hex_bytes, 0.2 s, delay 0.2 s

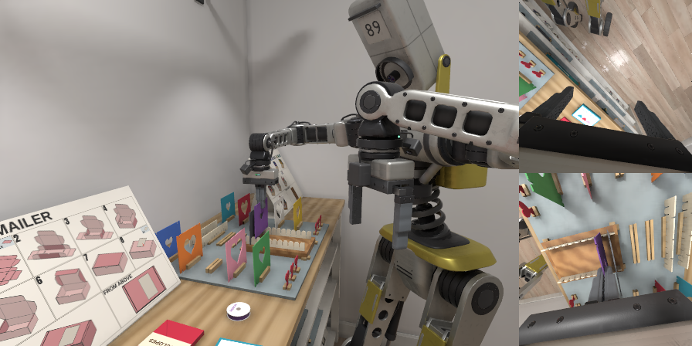R -1 289 1025, 0 100 0, -94 0 35, 1. L 192 189 509, 0 100 0, 27 0 -96, 110. Base. Camera 441, 0 17 98, 100 2 0

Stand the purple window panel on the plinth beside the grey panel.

80380383B800800800FFF800800800800800800000800800800
